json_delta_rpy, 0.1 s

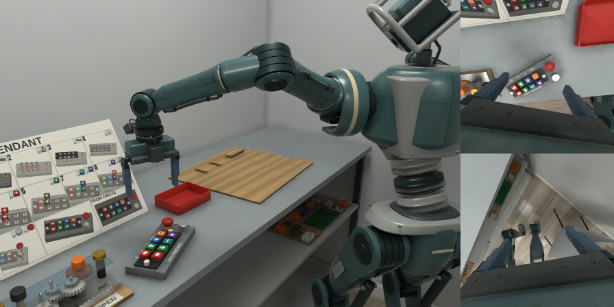R 358 -212 205, 0 0 -100, 0 -100 0, 110. L -9 724 157, 0 0 -100, 38 -93 0, 110. Base. Camera -919 695 549, 93 -17 -33, -18 -98 0

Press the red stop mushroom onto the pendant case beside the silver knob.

{"done": true}
